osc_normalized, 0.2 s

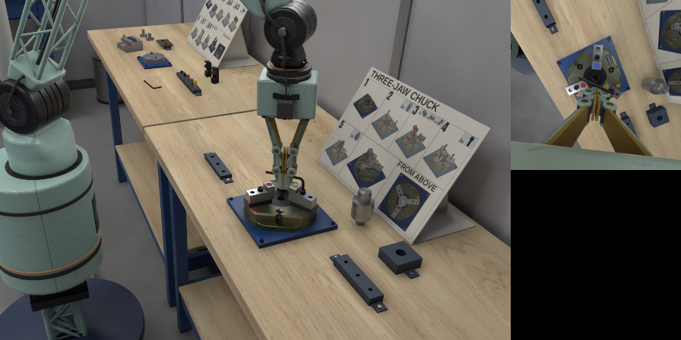R 519 -465 125, 2 -1 -100, 85 -52 2, 0. Base. Camera 53 -1352 717, 35 79 -50, 92 -39 3

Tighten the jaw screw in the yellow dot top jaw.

[0.230, 0.124, 0.003, -0.001, 0.000, 0.012, 1.00, 0.000, 0.000, 0.000]
